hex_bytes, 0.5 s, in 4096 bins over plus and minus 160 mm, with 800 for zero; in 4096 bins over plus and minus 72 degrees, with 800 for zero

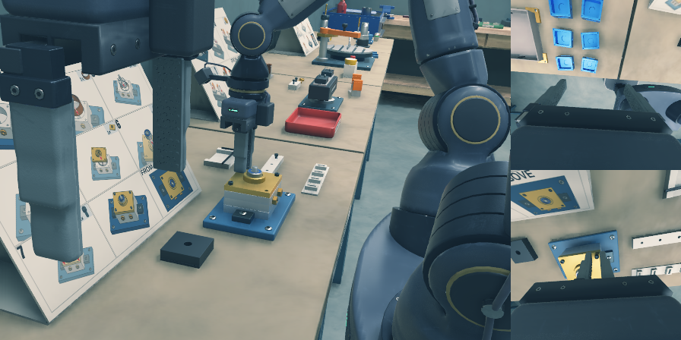R 1 326 859, 0 100 -4, 37 4 93, 14. L -65 119 268, 0 100 0, 28 0 96, 110. Base. Camera 402, 2 36 93, 100 -7 0

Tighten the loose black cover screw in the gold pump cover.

7FB8077FE7E37BC17ADEA800800800800800800000800800800
